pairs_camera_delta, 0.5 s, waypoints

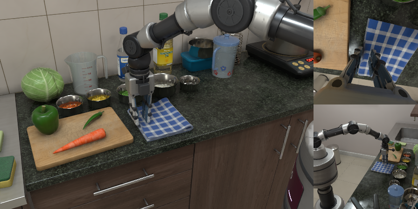R -55 38 1036, -1 85 52, 92 -20 34, 26. Camera 610, 0 -86 -52

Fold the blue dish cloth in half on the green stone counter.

position x=+23 y=-49 z=-60 rotation rx=+0.1 ry=-0.1 rz=+0.1 grip=+55
